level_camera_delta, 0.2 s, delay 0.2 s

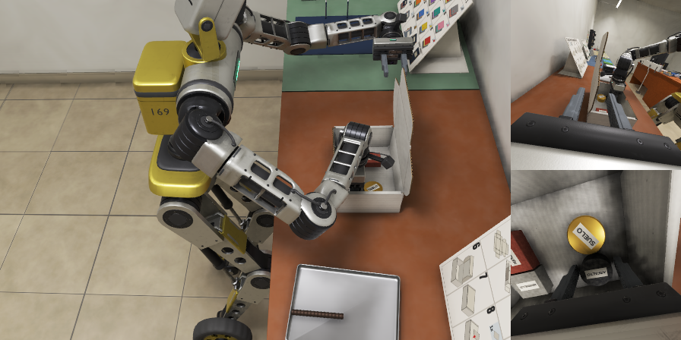R 176 1205 1005, -1 100 0, -7 0 -100, 63. L 318 1020 1275, -7 9 -99, -100 1 7, 40. Base. Camera 1221, -6 74 67, 100 7 0

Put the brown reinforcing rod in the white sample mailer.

R500489500500500500498 L500500500 B500500500
